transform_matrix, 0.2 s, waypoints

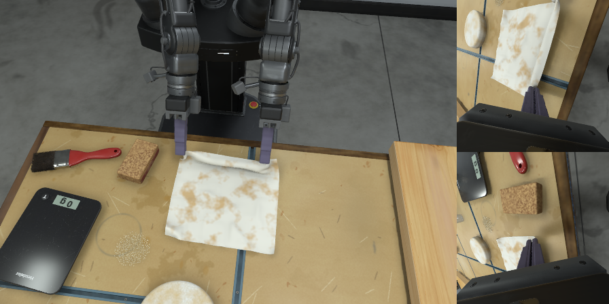R 582 6 930, 53 0 -85, -85 -1 -53, 2. L 581 215 930, 53 0 -85, -85 0 -53, 2. Camera 1075 187 1679, -55 -7 -83, -12 99 0
right matrix: 0.007 -0.848 0.530 0.582 -1.000 -0.006 0.004 0.006 -0.001 -0.531 -0.848 0.930; gripper: 0.002
left matrix: 0.000 -0.847 0.532 0.581 -1.000 -0.002 -0.004 0.215 0.004 -0.532 -0.847 0.930; gripper: 0.002

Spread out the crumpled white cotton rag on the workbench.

right matrix: 0.005 -0.850 0.527 0.555 -1.000 -0.005 0.002 0.005 0.001 -0.527 -0.850 0.915
left matrix: -0.001 -0.849 0.529 0.555 -1.000 0.000 -0.003 0.215 0.003 -0.529 -0.849 0.915; gripper: 0.000
